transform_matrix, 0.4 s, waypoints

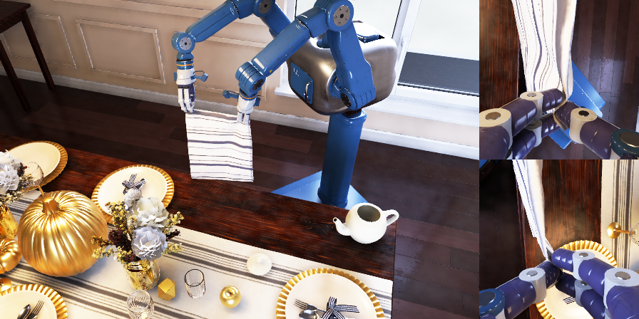R 629 -52 349, 13 31 -94, 66 68 32, 0, tips 0 -8 146, 12 2 147, -12 3 147. L 477 95 349, -9 -36 -93, -67 -67 33, 0, tips 0 7 146, 12 -5 148, -12 -5 148. Camera 1003 1125 1220, -32 -66 -68, -89 46 -2
right matrix: -0.739 0.661 0.133 0.629 0.664 0.679 0.313 -0.052 0.117 0.320 -0.940 0.349; gripper: 0.000; thumb: 0.000 -0.008 0.146; index: 0.012 0.002 0.147; middle: -0.012 0.003 0.147
left matrix: 0.741 -0.665 -0.092 0.477 -0.647 -0.671 -0.362 0.095 0.179 0.328 -0.928 0.349; gripper: 0.000; thumb: 0.000 0.007 0.146; index: 0.012 -0.005 0.148; middle: -0.012 -0.005 0.148

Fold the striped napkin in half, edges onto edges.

right matrix: -0.747 0.650 0.140 0.629 0.657 0.688 0.308 -0.055 0.104 0.322 -0.941 0.358; thumb: 0.000 0.007 0.139; index: 0.012 -0.010 0.141; middle: -0.012 -0.008 0.142
left matrix: 0.752 -0.652 -0.101 0.475 -0.636 -0.676 -0.371 0.090 0.174 0.343 -0.923 0.358; thumb: 0.000 -0.009 0.139; index: 0.012 0.008 0.142; middle: -0.012 0.007 0.142
